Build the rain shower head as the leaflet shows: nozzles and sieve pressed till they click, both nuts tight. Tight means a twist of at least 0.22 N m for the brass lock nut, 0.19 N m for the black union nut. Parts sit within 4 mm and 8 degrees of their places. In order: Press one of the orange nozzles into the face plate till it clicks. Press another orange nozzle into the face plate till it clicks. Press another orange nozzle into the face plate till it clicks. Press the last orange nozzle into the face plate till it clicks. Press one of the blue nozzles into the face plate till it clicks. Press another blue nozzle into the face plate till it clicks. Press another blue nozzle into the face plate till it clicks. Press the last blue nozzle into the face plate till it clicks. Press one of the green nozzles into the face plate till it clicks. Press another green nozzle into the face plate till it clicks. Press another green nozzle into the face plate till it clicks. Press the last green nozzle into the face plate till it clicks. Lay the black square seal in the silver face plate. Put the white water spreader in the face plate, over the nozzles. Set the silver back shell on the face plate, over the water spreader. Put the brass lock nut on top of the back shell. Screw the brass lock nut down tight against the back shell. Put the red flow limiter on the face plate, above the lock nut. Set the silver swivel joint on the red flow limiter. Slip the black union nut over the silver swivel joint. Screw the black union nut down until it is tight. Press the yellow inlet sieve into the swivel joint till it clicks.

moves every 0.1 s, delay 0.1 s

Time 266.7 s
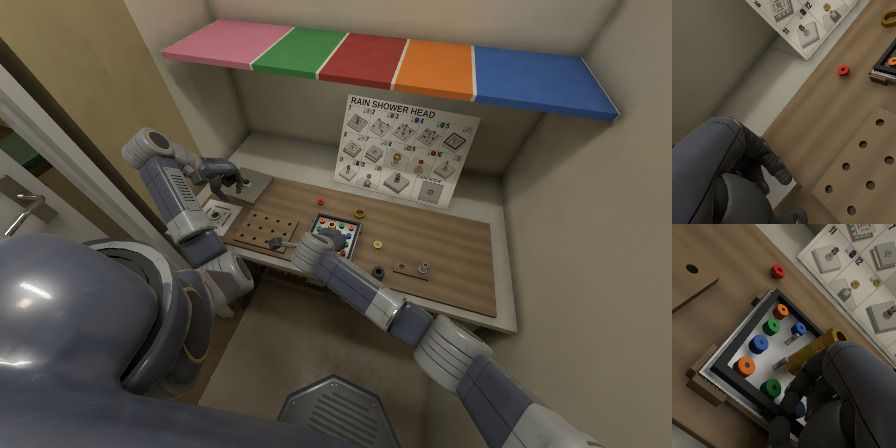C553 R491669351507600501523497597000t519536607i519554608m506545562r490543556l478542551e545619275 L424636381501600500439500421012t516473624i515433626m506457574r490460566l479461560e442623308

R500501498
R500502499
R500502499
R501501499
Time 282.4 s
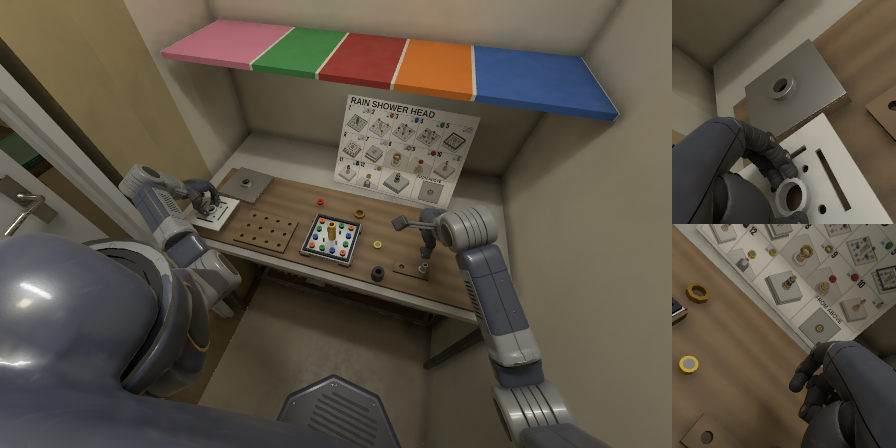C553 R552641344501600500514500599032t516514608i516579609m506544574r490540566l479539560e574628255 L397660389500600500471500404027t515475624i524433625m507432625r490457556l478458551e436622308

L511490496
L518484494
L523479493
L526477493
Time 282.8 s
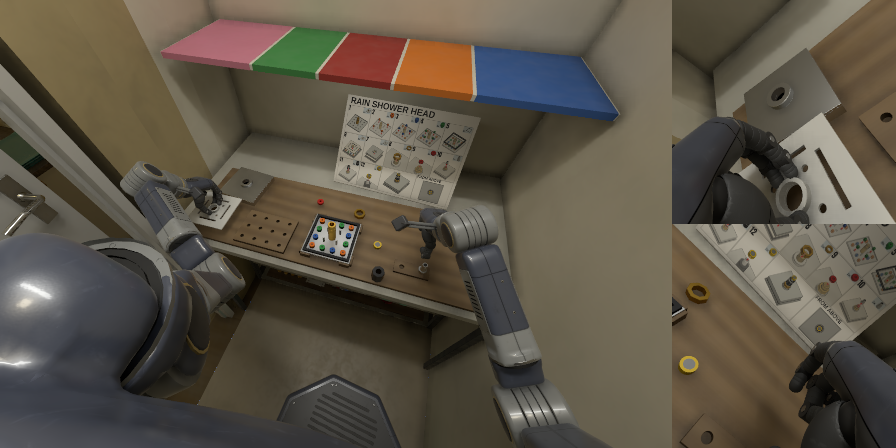C553 R552641344501600500514500599032t516514608i516579609m506544574r490540566l479539560e574628255 L401657388500600500471500404027t516475624i524432625m507432625r490457556l478458551e438623307

L527477493
L528480493
L529483493
L531489491500500500500
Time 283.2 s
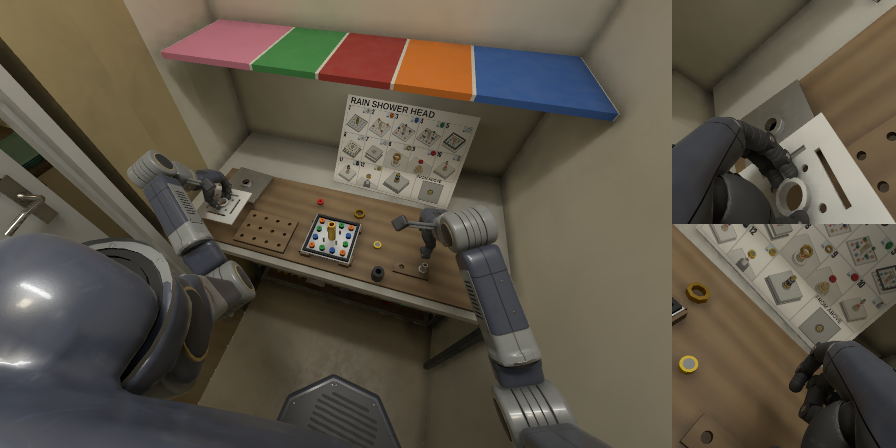C553 R552641344501600500514500599032t516514608i516579609m506544574r490540566l479539560e574628255 L413647385500600501471501404027t516475624i524432625m507432625r490457556l478458551e443626304

L533493490
L534495491500499500500
L535496493
L537497493t500489497
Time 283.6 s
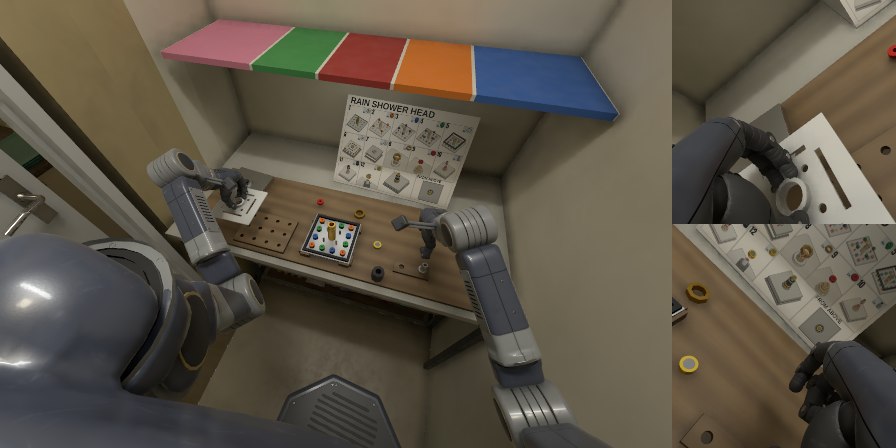C553 R552641344501600500514500599032t516514608i516579609m506544574r490540566l479539560e574628255 L425644382500600501472500404027t516475624i524432625m507432625r490457556l478458551e449630299

L537498492
L536498491
L535497491500500501500
L535497490
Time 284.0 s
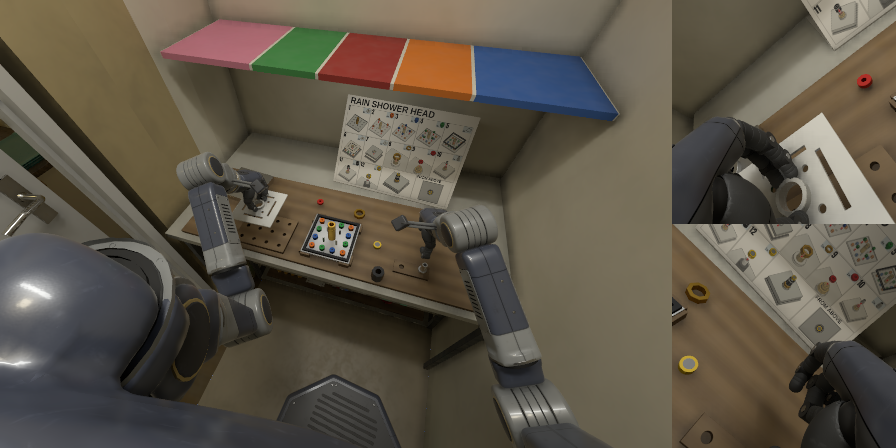C553 R551641344501600500514500599032t516514608i516579609m506544574r490540566l479539560e573628255 L443643379499600501472501404027t516475624i524432625m507432625r490457556l478458551e454633293

L536497490501500500500
L535497491
L534497492
L535497492
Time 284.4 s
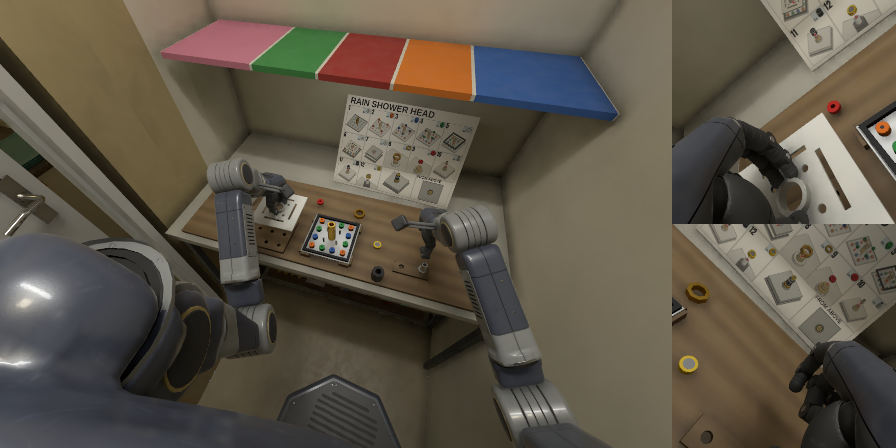C553 R551641344501600500514500599032t516514608i516579609m506544574r490540566l479539560e573628255 L456643376499600502473501404027t516475624i524432625m507432625r490457556l478458551e456634287

L535498490
L535500489
L535502490
L533502490
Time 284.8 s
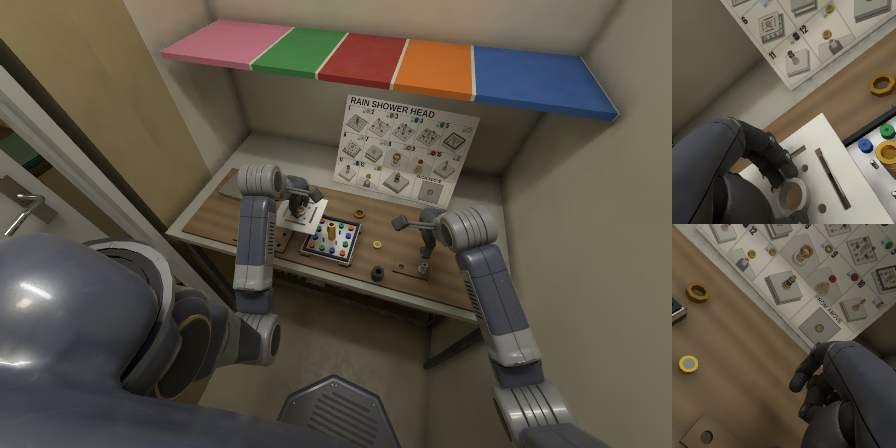C553 R551641344501600500514500599032t516514608i516579609m506544574r490540566l479539560e573628255 L474642372499600502473501404027t516475624i524432625m507432625r490457556l478458551e458635284

L532502490
L530505491
L527507492
L519508493
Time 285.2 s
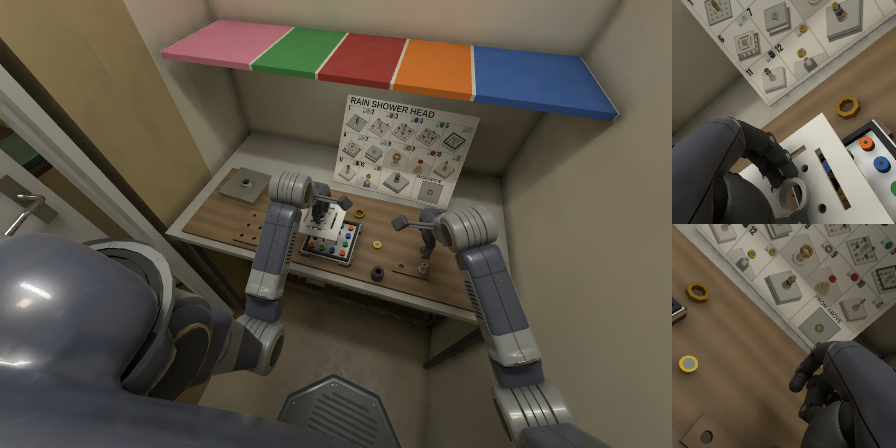C553 R551641344501600500514500599032t516514608i516579609m506544574r490540566l479539560e573628255 L488644368499600502473501404027t516475624i524432625m507432625r490457556l478458551e460636282

L511508495
L505505497
hold
hold
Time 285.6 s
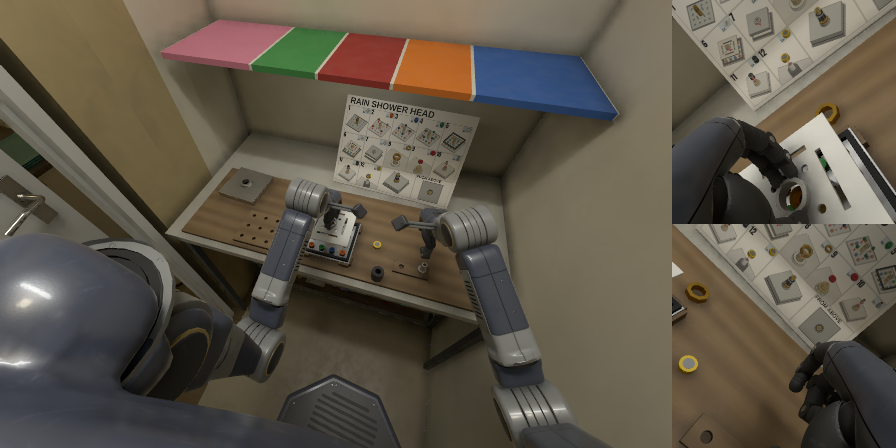C553 R551641344501600500514500599032t516514608i516579609m506544574r490540566l479539560e573628255 L494647366498600501473501404027t516475624i524432625m507432625r490457556l478458551e460636280

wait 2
L499499500
hold
L499499500
hold
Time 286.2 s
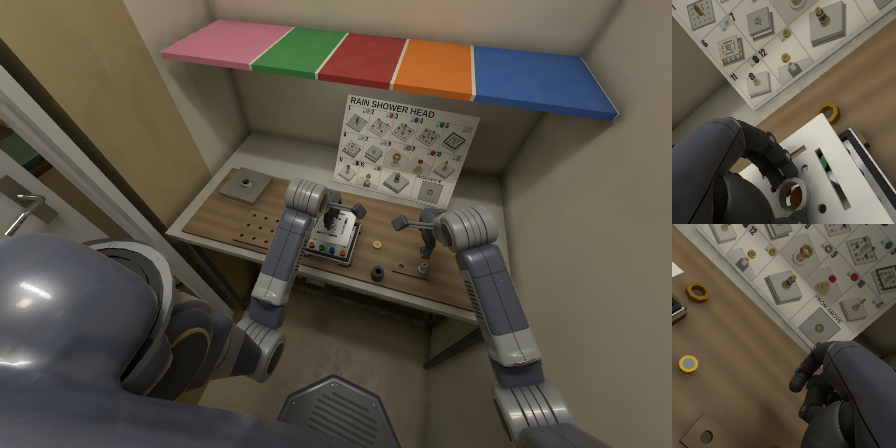C553 R551641344501600500514500599032t516514608i516579609m506544574r490540566l479539560e573628255 L494647366499600501473501404027t516475624i524432625m507432625r490457556l478458551e460636280

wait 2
L501500499500500501500
hold
L501500499499500501500
L501500499
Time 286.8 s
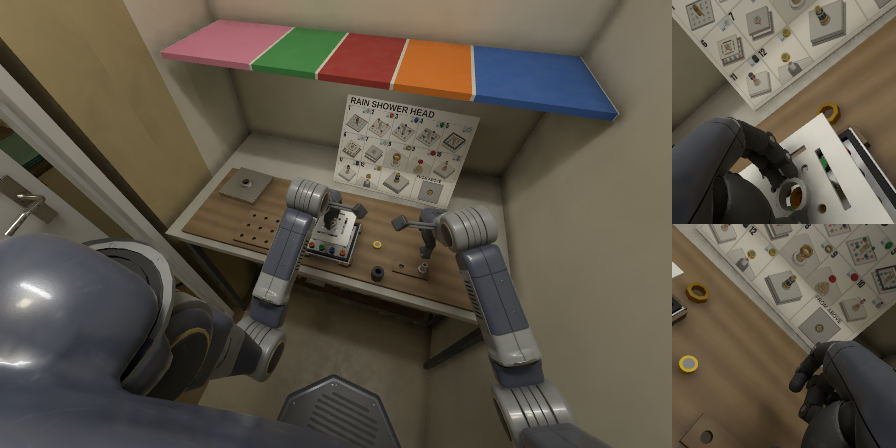C553 R551641344501600500514500599032t516514608i516579609m506544574r490540566l479539560e573628255 L494648367498600501473501404027t516475624i524432625m507432625r490457556l478458551e460636280

hold
L500500499
hold
hold
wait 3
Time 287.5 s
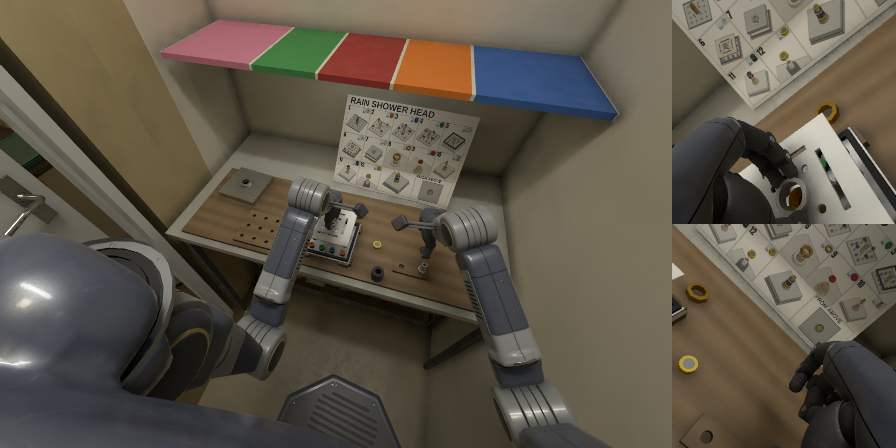C553 R551641344501600500514500599032t516514608i516579609m506544574r490540566l479539560e573628255 L494648367497600500473500404027t516475624i524432625m507432625r490457556l478458551e460636281

L500500498
hold
hold
Lt499489498
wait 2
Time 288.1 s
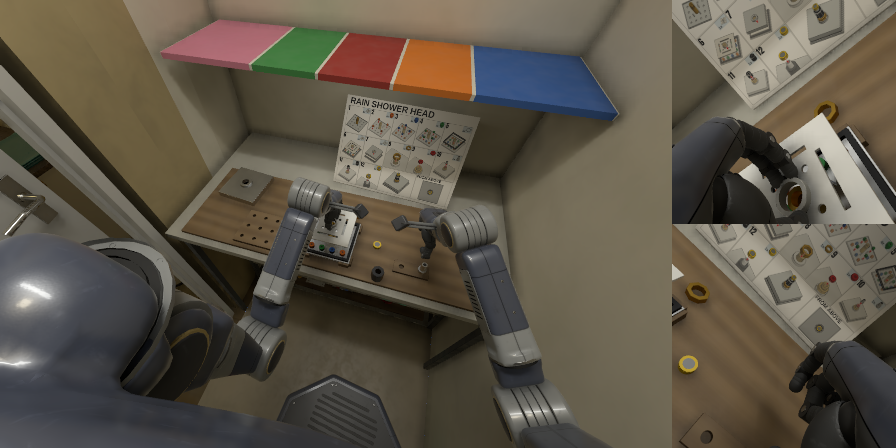C553 R551641344501600500514500599032t516514608i516579609m506544574r490540566l479539560e573628255 L494648366497600500473500404027t516475624i524432625m507432625r490457556l478458551e460636281

L500500499
L500501499
L500502499
L500502499
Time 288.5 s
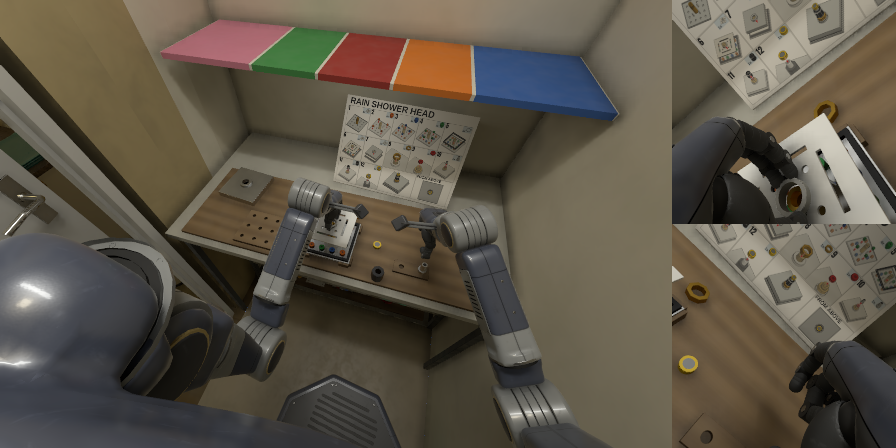C553 R551641344501600500514500599032t516514608i516579609m506544574r490540566l479539560e573628255 L494648366497600500473500404027t515475624i524433625m507432625r490457556l478458551e460636281

L500501499
L500501499t502489497i499505499
L500501499
L500502500
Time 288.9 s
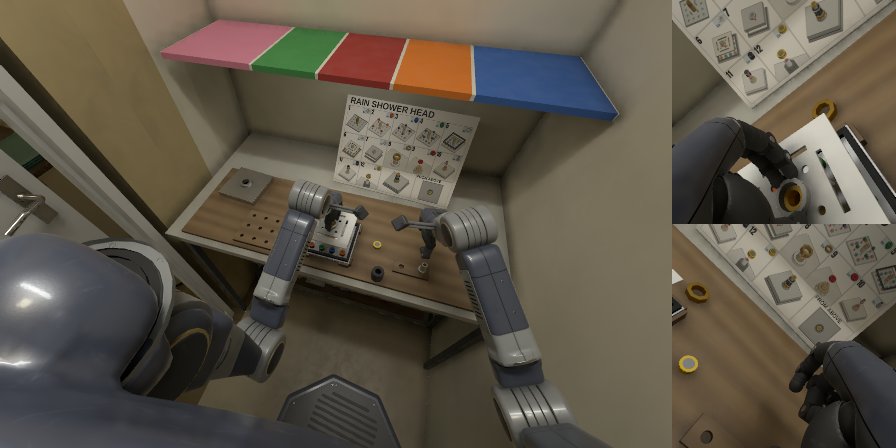C553 R551641344501600500514500599032t516514608i516579609m506544574r490540566l479539560e573628255 L494650366497600500473500404027t515475624i524433625m507432625r490457556l478458551e460636280

L500502500
L500502499
L500502499
L500503499
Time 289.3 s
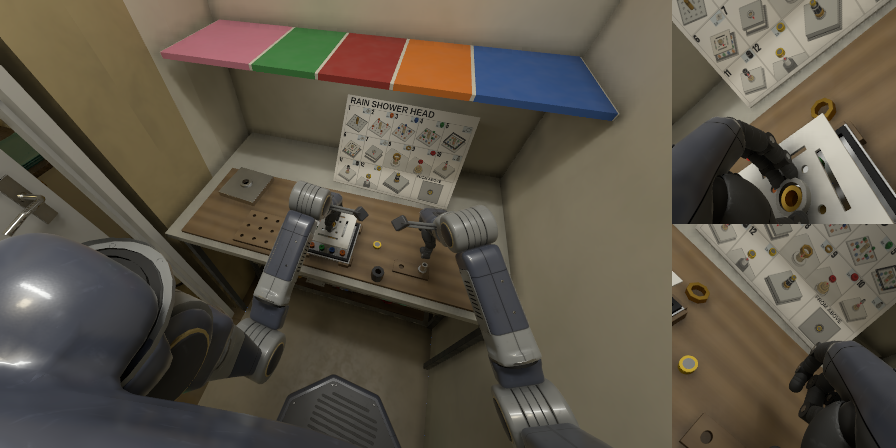C553 R551641344501600500514500599032t516514608i516579609m506544574r490540566l479539560e573628255 L494651367497600500473500404027t516475624i524433625m507433625r490457556l478458551e460636280

L500504498
L500499499
hold
hold
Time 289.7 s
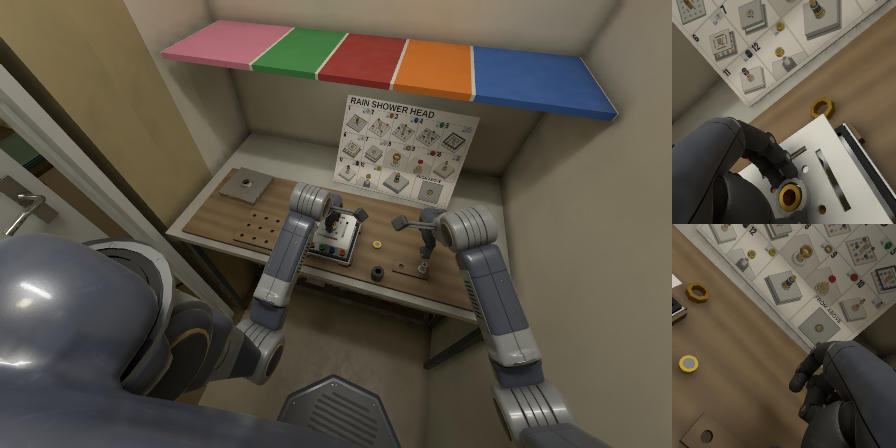C553 R552637341501600500514500599032t516514608i516579609m506544574r490540566l479539560e573624252 L495648364497600500472500404027t516475624i524433625m507433625r490457556l478458551e460633277

hold
hold
hold
L499499499
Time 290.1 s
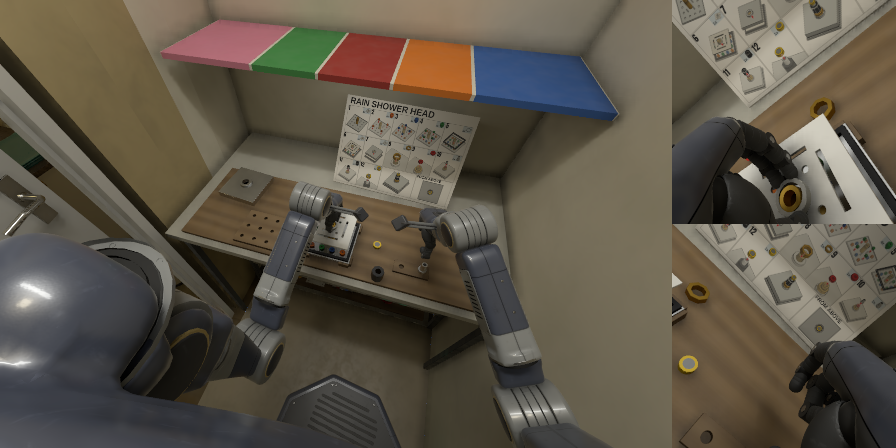C553 R551641344501600500514500599032t516514608i516579609m506544574r490540566l479539560e573628255 L495651367497600500473500404027t516475624i524433625m507433625r490457556l478458551e460636280

L499499498500500499500
L499499498
hold
L499500498
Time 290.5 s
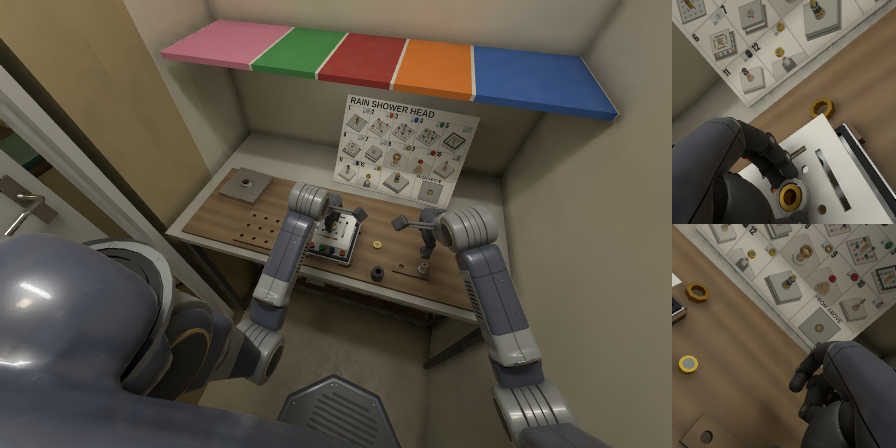C553 R551641344501600500514500599032t516514608i516579609m506544574r490540566l479539560e573628255 L494651366498600500473500404027t516475624i524433625m507433625r490457556l478458551e459636279

L499501499
hold
L500501499
L500502499
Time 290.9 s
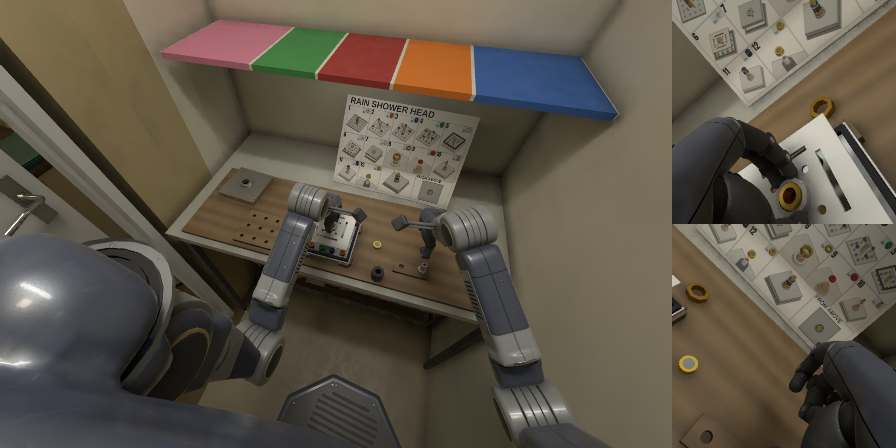C553 R551641344501600500514500599032t516514608i516579609m506544574r490540566l479539560e573628255 L494652366498600500473500404027t516475624i524433625m507433625r490457556l478458551e459636279

L500503499
L500503499
L500504499
L500504499
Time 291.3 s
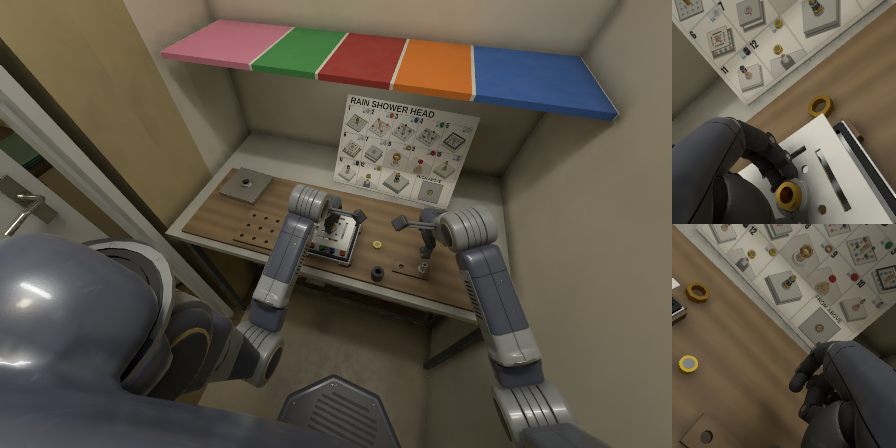C553 R551641344501600500514500599032t516514608i516579609m506544574r490540566l479539560e573628255 L494653366498600500473500404027t516475624i524433625m507433625r490457556l478458551e459636278

L500503499
L500503499
L500503499
L500503499
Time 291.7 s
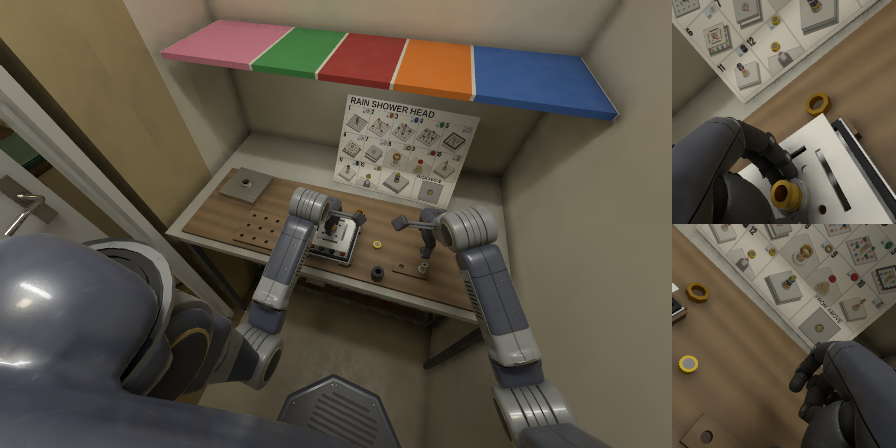C553 R551641344501600500514500599032t516514608i516579609m506544574r490540566l479539560e573628255 L494655366498600500473500404027t516475624i524433625m507433625r490457556l478458551e459637277

L500503499
L500504499
L500504499t500489498
L500504499
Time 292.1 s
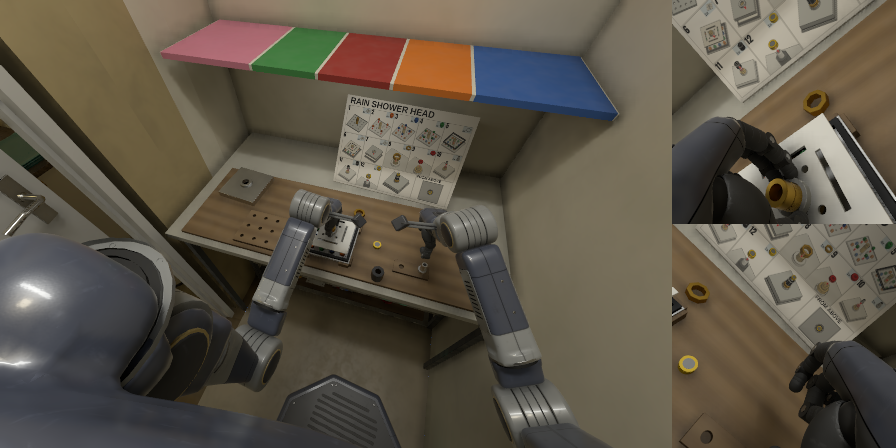C553 R551641344501600500514500599032t516514608i516579609m506544574r490540566l479539560e573628255 L494657366498600500473500404027t516475624i524433625m507433625r490457556l478458551e458637277

L499503499
L499503499
hold
hold
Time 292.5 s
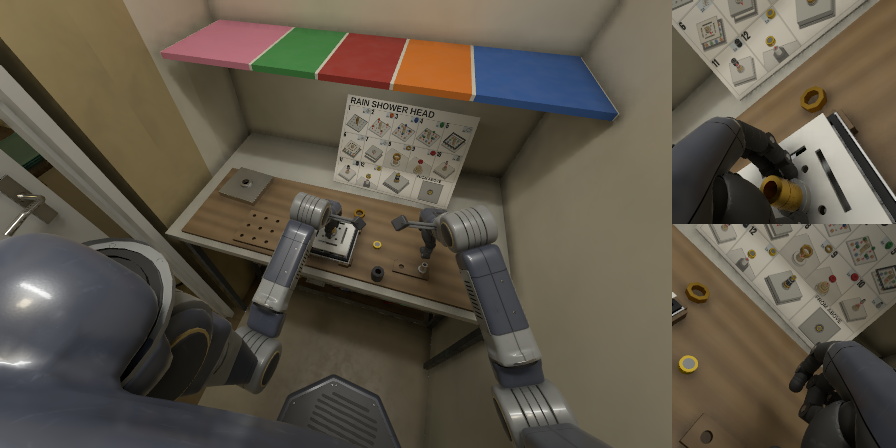C553 R551641344501600500514500599032t516514608i516579609m506544574r490540566l479539560e573628255 L494659366498600500473500404027t516475624i524433625m507433625r490457556l478458551e458637276

hold
L500499499499500499500
L500501499
L499502499499500500500
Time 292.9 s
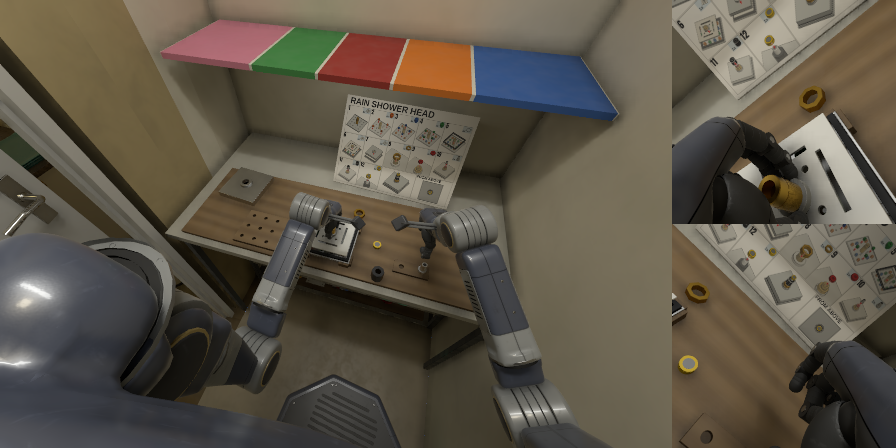C553 R551641344501600500514500599032t516514608i516579609m506544574r490540566l479539560e573628255 L494659366499600499473499404027t516475624i524433625m507433625r490457556l478458551e458637276

L499502499
L500501500499500500500
L500501500
L500501499
